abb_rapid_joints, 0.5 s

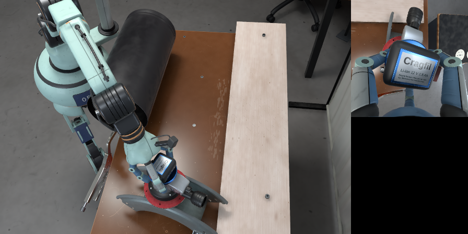R joints 6 34 62 9 52 67, 701 -42 214, 42 7 -90, 23 -97 2, 71, tips 0 -47 148, 39 22 147, -33 19 147. Torso joints 284. Camera 1111 -201 1065, -51 29 -81, 58 81 -8
MoveAbsJ [5.9,34.3,62.0,9.4,52.3,66.8], vmax, fine, tool0;
g_MoveTo 70.8;
Set_thumb [0.0,-47.3,147.9];
Set_index [39.1,22.3,147.1];
Set_middle [-32.8,19.0,147.2];
Set_torso [284.1];

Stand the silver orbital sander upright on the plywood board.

MoveAbsJ [5.9,34.4,61.9,9.4,52.4,66.8], vmax, fine, tool0;
g_MoveTo 45.5;
Set_thumb [0.0,-20.7,141.7];
Set_index [24.0,14.3,146.2];
Set_middle [-16.8,9.5,145.1];
